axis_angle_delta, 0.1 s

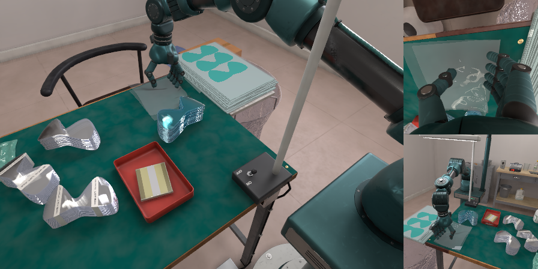R 776 150 30, 1 10 -99, -10 -99 -10, 55, tips 0 -38 144, 35 36 147, 12 36 146, -12 36 147, -35 36 147. Camera 52 489 559, 57 -40 -72, -58 -82 -1

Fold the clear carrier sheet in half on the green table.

position: -0.7 -0.3 2.5; rotation: 0.37 -0.36 0.86 0.3; gripper: 5.6; thumb: 0.0 0.0 0.0; index: 0.0 0.1 0.0; middle: 0.0 0.0 0.0; ring: 0.0 0.1 0.0; little: 0.0 0.0 0.0
